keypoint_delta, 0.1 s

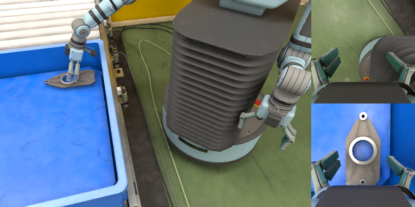R -382 672 827, -37 93 -9, -21 1 98, 120. L 343 588 416, 0 100 0, -86 0 51, 120. Camera 1011, 1 73 68, 100 -1 0

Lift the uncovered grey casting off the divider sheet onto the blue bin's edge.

R502527500497500501498499501 L500500500
